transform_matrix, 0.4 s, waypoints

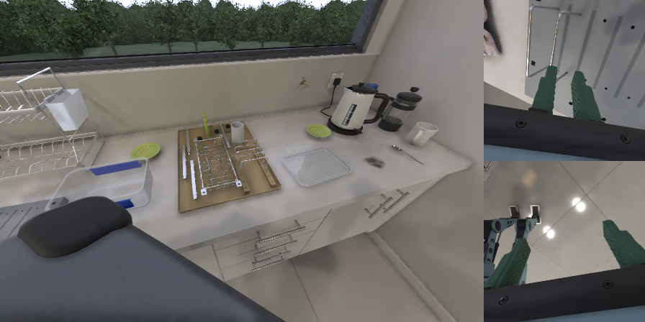R 354 -381 1107, 0 0 -100, 20 -98 0, 90. L -29 847 974, -28 35 -89, 55 -71 -45, 20. Base. Head 26 43. Camera 174 37 1348, 65 33 -68, 45 -90 0
right matrix: 0.979 0.203 -0.004 0.354 0.203 -0.979 0.002 -0.381 -0.004 -0.003 -1.000 1.107; gripper: 0.090
left matrix: 0.790 0.546 -0.280 -0.029 0.613 -0.706 0.355 0.847 -0.004 -0.452 -0.892 0.974; gripper: 0.020
base: 0.000 0.000 0.000
head: 0.462 0.752

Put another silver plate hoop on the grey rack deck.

right matrix: 0.979 0.202 -0.002 0.354 0.202 -0.979 0.003 -0.381 -0.002 -0.004 -1.000 1.107
left matrix: 0.916 0.358 -0.180 0.074 0.400 -0.844 0.356 0.733 -0.024 -0.399 -0.917 0.978
